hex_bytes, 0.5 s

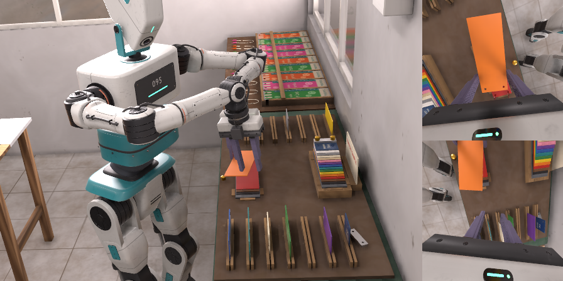R 61 843 1440, 17 99 2, 93 -15 -34, 45. L 52 930 1672, 7 99 -9, -97 9 24, 79. Base. Camera 1039, -3 46 89, 100 7 0

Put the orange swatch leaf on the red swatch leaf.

8DA8BD8605D97CA5673CF64382985F6F37155AD751800800800
